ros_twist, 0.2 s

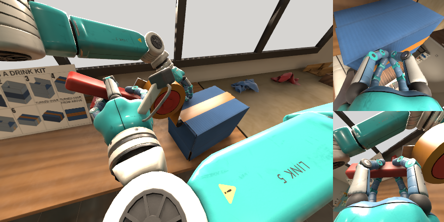R 335 126 334, 85 53 -4, 3 -12 -99, 26, tips 0 -19 123, 20 0 122, 0 20 123, -20 0 122. L 518 -36 205, -10 -64 -76, 96 -25 9, 6, tips 0 10 123, 9 0 123, 0 -10 123, -9 0 123. Base. Head 6 44. Camera 156 9 469, 72 7 -69, 10 -99 0

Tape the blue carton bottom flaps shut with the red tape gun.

right_twist: {linear: {x: 0.002, y: -0.003, z: 0.013}, angular: {x: 0.00, y: 0.00, z: 0.00}}
right_gripper: {position: 0.011}
right_thumb: {thumb_x: 0.000, thumb_y: 0.000, thumb_z: 0.000}
right_index: {index_x: 0.000, index_y: 0.000, index_z: 0.000}
right_middle: {middle_x: 0.000, middle_y: 0.000, middle_z: 0.000}
right_ring: {ring_x: 0.000, ring_y: 0.000, ring_z: 0.000}
left_twist: {linear: {x: 0.000, y: 0.000, z: 0.000}, angular: {x: 0.00, y: 0.00, z: 0.00}}
left_gripper: {position: 0.005}
left_thumb: {thumb_x: 0.000, thumb_y: 0.000, thumb_z: 0.000}
left_index: {index_x: 0.007, index_y: 0.000, index_z: 0.000}
left_middle: {middle_x: 0.000, middle_y: 0.000, middle_z: 0.000}
left_ring: {ring_x: 0.000, ring_y: 0.000, ring_z: 0.000}
cmd_vel: {linear: {x: 0.000, y: 0.000}, angular: {z: 0.00}}
head: {pan: 0.00, tilt: 0.00}
